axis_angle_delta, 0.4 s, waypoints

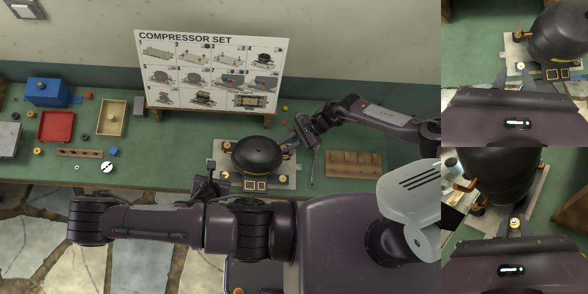R 434 74 59, -33 67 -67, 90 44 1, 21. L 292 306 129, 56 -10 -82, -17 -98 0, 32. Base. Camera -15 275 1339, 32 2 -95, 5 -100 0

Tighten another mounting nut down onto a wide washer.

right position: 0.2 0.0 -0.1; rotation: 0.00 -0.02 1.00 14.2
left position: 0.0 0.0 0.0
base: 0.0 0.0 0.0
